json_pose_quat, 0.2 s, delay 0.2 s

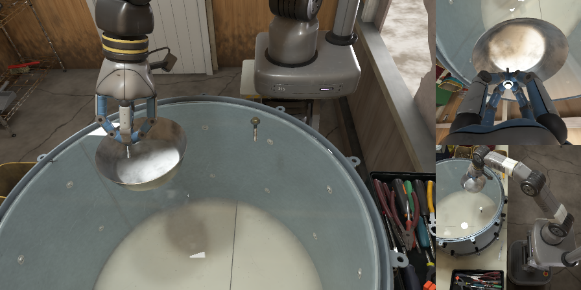R 499 -287 420, 30 -17 -94, 93 29 24, 2, tips 0 -8 121, 7 0 120, 0 7 120, -8 0 120. Camera 822 -83 751, -68 -13 -72, -11 99 -8
{"arm": {"position": [0.499, -0.287, 0.420], "rotation": [0.173, 0.595, 0.785, 0.022], "gripper": 0.002, "thumb": [0.000, -0.008, 0.121], "index": [0.007, 0.000, 0.120], "middle": [0.000, 0.007, 0.120], "ring": [-0.008, 0.000, 0.120]}}

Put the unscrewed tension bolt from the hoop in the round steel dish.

{"arm": {"position": [0.498, -0.287, 0.414], "gripper": 0.000, "thumb": [0.000, -0.004, 0.119], "index": [0.000, -0.001, 0.117], "middle": [0.001, 0.002, 0.117], "ring": [0.001, -0.001, 0.115]}}
